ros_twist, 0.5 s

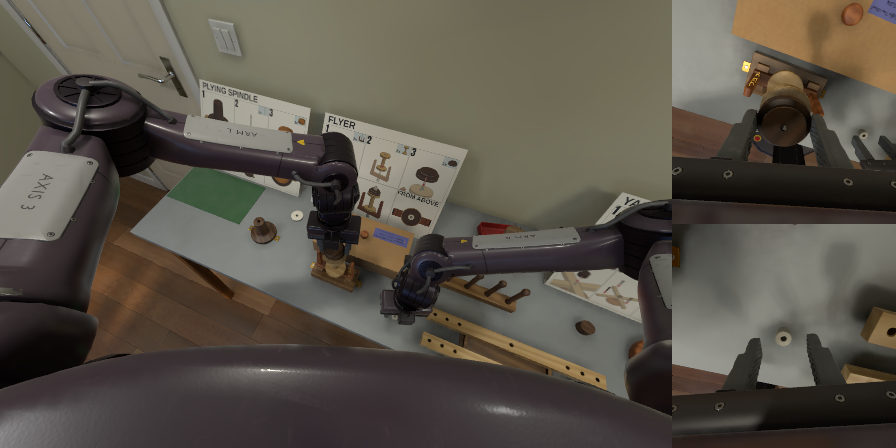R 306 -149 41, 0 0 -100, 0 -100 0, 44. L 422 22 174, 0 0 -100, -9 -100 0, 52. Base. Head 3 57. Camera 126 2 752, 54 3 -84, 5 -100 0

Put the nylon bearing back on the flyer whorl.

right_twist: {linear: {x: 0.000, y: 0.000, z: 0.000}, angular: {x: 0.00, y: 0.00, z: 0.00}}
right_gripper: {position: 0.044}
left_twist: {linear: {x: -0.001, y: 0.002, z: -0.024}, angular: {x: 0.00, y: 0.00, z: 0.00}}
left_gripper: {position: 0.042}
cmd_vel: {linear: {x: 0.000, y: 0.000}, angular: {z: 0.000}}
head: {pan: 0.00, tilt: 0.00}
